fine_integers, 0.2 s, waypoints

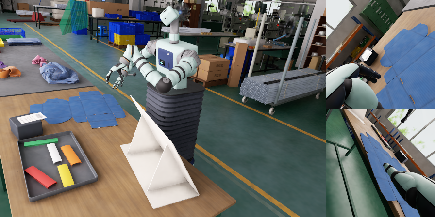R 356 -206 831, 16 13 -98, 79 58 21, 23, tips 47 87 63, 23 118 85, 3 129 86. L 524 93 1008, 0 0 -100, -100 0 0, 81, tips 13 10 103, 18 -89 104, 3 -90 105. Base. Camera 1076 1373 1462, -54 -74 -40, -83 55 10
35644,-20551,83136,13710,27194,2928,2336,4689,8725,6257,2258,11781,8484,318,12860,8564,52420,9261,100844,22215,-22213,-42,8060,1272,1033,10331,1783,-8905,10426,342,-8954,10525,0,0,0

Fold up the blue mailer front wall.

35606,-19801,82901,14090,26549,3325,2318,4668,8698,6237,2289,12006,8171,320,12873,8551,52418,9242,100852,22212,-22209,-29,8060,1272,1033,10331,1783,-8905,10426,342,-8954,10524,-11,-28,0
